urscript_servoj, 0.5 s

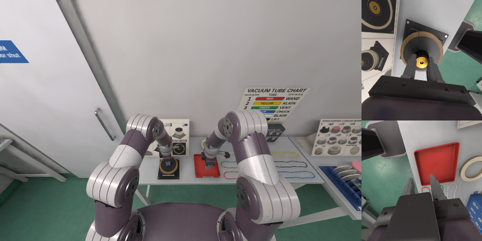R joints -6 17 36 107 0 20 -85, 380 -158 1009, 0 0 -100, 100 1 0, 42. L joints -16 31 35 92 0 22 114, 422 88 962, 0 0 -100, -99 -14 0, 29. Torso joints 832. Base. Camera 25 -1 1713, 73 1 -69, 1 -100 0
servoj([-0.0989, 0.3007, 0.6208, 1.8697, -0.0050, 0.3493, -1.4814]) # right
rq_move(141) # right
servoj([-0.2734, 0.5434, 0.6099, 1.6061, -0.0057, 0.3810, 1.9924]) # left
rq_move(177) # left
set_torso([0.832])
set_base([0.000, 0.000, 0.0000])

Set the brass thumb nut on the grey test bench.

servoj([-0.0990, 0.2992, 0.6213, 1.8714, -0.0051, 0.3482, -1.4812]) # right
servoj([-0.2741, 0.5285, 0.6112, 1.6121, -0.0044, 0.3850, 2.8494]) # left
rq_move(251) # left
set_base([0.000, 0.000, 0.0002])
